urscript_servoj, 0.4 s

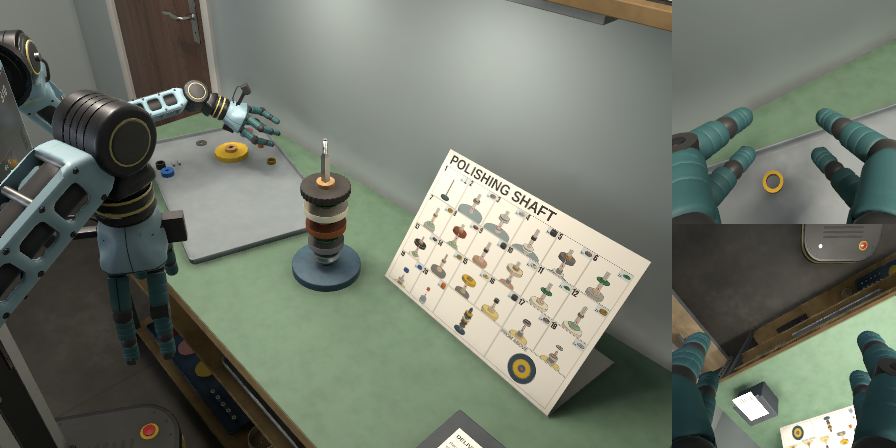R joints 49 81 -22 127 -77 115 135, 339 -331 353, 0 0 -100, 0 100 0, 112, tips 19 -66 131, 19 66 131, -19 66 131, -19 -66 131. L joints 1 35 23 75 75 -44 39, 555 535 108, 86 -9 -50, -10 -99 0, 48, tips 19 32 131, 19 -32 131, -19 -33 131, -19 32 131. Torso joints 743. Base. Camera 453 -816 812, 16 78 -60, 98 -20 0
servoj([0.8555, 1.4222, -0.3760, 2.2207, -1.3434, 2.0129, 2.3605]) # right
rq_move(0) # right
set_thumb([0.019, -0.066, 0.131]) # right
set_index([0.019, 0.066, 0.131]) # right
set_middle([-0.019, 0.066, 0.131]) # right
set_ring([-0.019, -0.066, 0.131]) # right
servoj([0.0146, 0.6165, 0.4001, 1.3136, 1.3044, -0.7729, 0.6745]) # left
rq_move(145) # left
set_thumb([0.019, 0.032, 0.131]) # left
set_index([0.019, -0.032, 0.131]) # left
set_middle([-0.019, -0.033, 0.131]) # left
set_ring([-0.019, 0.032, 0.131]) # left
set_torso([0.743])
set_base([0.000, 0.000, 0.0000])

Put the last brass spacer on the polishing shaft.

servoj([0.0285, 0.5776, 0.3996, 1.2445, 1.2702, -0.6890, 0.6668]) # left
rq_move(144) # left
set_base([0.000, 0.000, -0.0001])
